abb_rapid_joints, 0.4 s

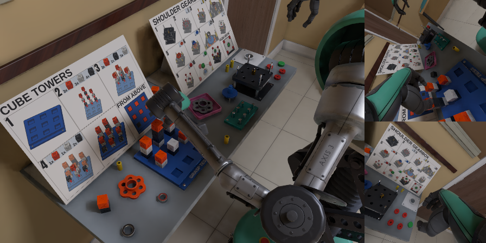R joints 92 74 -89 137 -126 65 -121, 431 -172 1034, 10 2 -100, 97 22 10, 40, tips 15 19 124, 21 74 125, 4 74 125, -12 75 122, -27 77 109. L joints -33 51 38 115 91 -67 -79, 367 414 920, 34 12 -93, -39 92 -3, 21, tips 15 -21 124, 15 -73 126, 6 -43 71, -10 -40 64, -21 -39 57. Torso joints 302. Camera -134 738 1519, 57 -41 -71, -58 -82 1
T_ROB_R: MoveAbsJ [91.8,73.5,-88.8,136.9,-126.4,64.5,-121.5], vmax, fine, tool0;
T_ROB_R: g_MoveTo 39.9;
T_ROB_R: Set_thumb [14.9,19.4,124.0];
T_ROB_R: Set_index [21.0,74.3,125.3];
T_ROB_R: Set_middle [4.0,74.3,125.1];
T_ROB_R: Set_ring [-12.4,75.4,121.7];
T_ROB_R: Set_little [-27.3,76.9,109.1];
T_ROB_L: MoveAbsJ [-32.8,50.7,38.4,115.3,90.9,-67.0,-79.4], vmax, fine, tool0;
T_ROB_L: g_MoveTo 21.3;
T_ROB_L: Set_thumb [14.9,-21.5,124.0];
T_ROB_L: Set_index [15.3,-72.6,125.5];
T_ROB_L: Set_middle [6.1,-42.9,71.5];
T_ROB_L: Set_ring [-9.8,-39.8,64.1];
T_ROB_L: Set_little [-21.2,-38.6,57.1];
Set_torso [301.7];

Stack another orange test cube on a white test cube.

T_ROB_R: MoveAbsJ [91.8,73.6,-88.7,136.9,-126.3,64.6,-121.5], vmax, fine, tool0;
T_ROB_R: g_MoveTo 40.3;
T_ROB_R: Set_thumb [15.3,18.9,123.8];
T_ROB_R: Set_index [21.0,74.5,125.3];
T_ROB_R: Set_middle [4.1,74.5,125.2];
T_ROB_R: Set_ring [-12.4,75.2,121.7];
T_ROB_R: Set_little [-27.2,76.7,109.1];
T_ROB_L: MoveAbsJ [-15.5,64.3,16.2,110.1,86.8,-52.6,-60.2], vmax, fine, tool0;
T_ROB_L: g_MoveTo 21.4;
T_ROB_L: Set_thumb [15.1,-21.9,124.1];
T_ROB_L: Set_middle [6.1,-43.7,74.3];
T_ROB_L: Set_ring [-9.8,-39.8,66.1];
T_ROB_L: Set_little [-21.2,-38.6,59.1];
